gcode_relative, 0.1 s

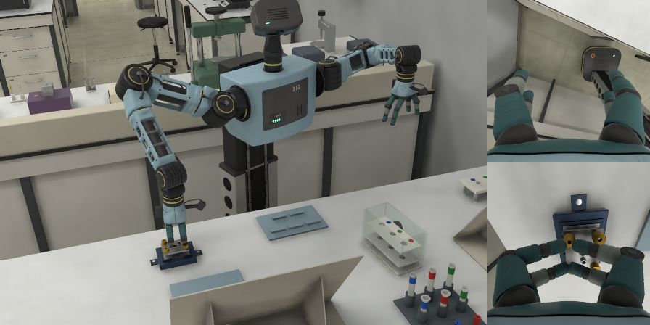R 211 -504 48, -1 -3 -100, 91 -42 0, 5, tips 19 -10 108, 19 12 108, -19 6 108, -19 -7 108. L 278 402 211, 0 0 -100, 0 -100 0, 112, tips 19 66 131, 19 -66 131, -19 -66 131, -19 66 131. Base. Camera 1361 -1053 988, -72 50 -48, 59 81 -4

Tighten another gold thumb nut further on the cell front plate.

T1 G91 G1 X-1.0 Y0.4 Z0.1 A0.0 B0.0 C-3.7 S0.0
T1 M100 (thumb) 0.0 1.1 -0.2
T1 M100 (index) 0.0 -1.0 0.0
